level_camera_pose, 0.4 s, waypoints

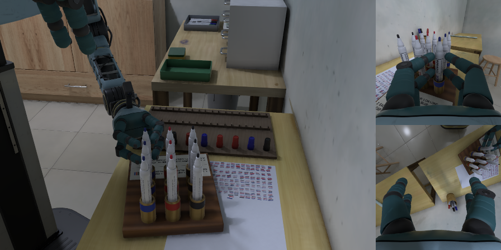R -151 104 292, 0 100 0, 55 0 84, 112, tips 19 -66 131, 19 66 131, -19 66 131, -19 -66 131. L -80 381 552, 39 1 -92, -92 1 -39, 17, tips 19 19 131, 19 -14 131, -19 -14 131, -19 19 131. Base. Camera 1241, 0 51 86, 100 0 0
R462526323500600500555500584112t500500500i500500500m500500500r500500500 L480595388539501408408501461017t500500500i500500500m500500500r500500500 B500500500

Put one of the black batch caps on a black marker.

L475592412529547417405502468020i500496500m500495500
